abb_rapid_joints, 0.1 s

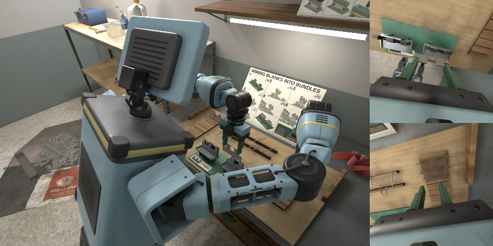R joints 117 34 -90 64 -88 93 -156, 626 -281 128, -1 1 -100, 12 -99 -1, 32. L joints 125 -4 -90 83 108 -90 93, 403 -106 171, -12 -1 -99, 11 -99 0, 64. Torso joints 430. Base. Camera -71 -578 800, 39 70 -60, 83 -55 -10
T_ROB_R: MoveAbsJ [117.0,34.0,-89.7,64.4,-87.7,93.2,-156.4], vmax, fine, tool0;
T_ROB_R: g_MoveTo 32.0;
T_ROB_L: MoveAbsJ [125.2,-3.5,-90.0,83.0,108.2,-90.5,93.1], vmax, fine, tool0;
T_ROB_L: g_MoveTo 64.0;
Set_torso [430.3];
Set_base [0.0,0.0,0.0];

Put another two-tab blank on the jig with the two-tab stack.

T_ROB_R: MoveAbsJ [115.1,31.6,-90.2,57.4,-88.9,90.9,-161.1], vmax, fine, tool0;
T_ROB_L: MoveAbsJ [123.3,-7.2,-92.1,80.9,106.5,-87.6,94.0], vmax, fine, tool0;
T_ROB_L: g_MoveTo 54.4;
